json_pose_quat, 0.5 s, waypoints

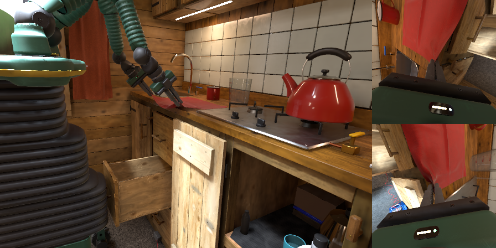R 582 -156 955, 65 7 -75, 75 6 66, 7. L 552 191 955, 66 6 -75, -74 -7 -67, 2. Base. Camera 164 -1095 1117, 43 87 -25, 90 -43 4
{"right": {"position": [0.582, -0.156, 0.955], "rotation": [0.234, 0.633, 0.690, 0.262], "gripper": 0.007}, "left": {"position": [0.552, 0.191, 0.955], "rotation": [0.261, -0.692, 0.628, -0.242], "gripper": 0.002}, "base": [0.000, 0.000, 0.000]}

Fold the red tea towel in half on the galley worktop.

{"right": {"position": [0.581, -0.159, 0.978], "rotation": [0.190, 0.648, 0.707, 0.209]}, "left": {"position": [0.550, 0.192, 0.977], "rotation": [0.211, -0.709, 0.645, -0.194], "gripper": 0.000}}
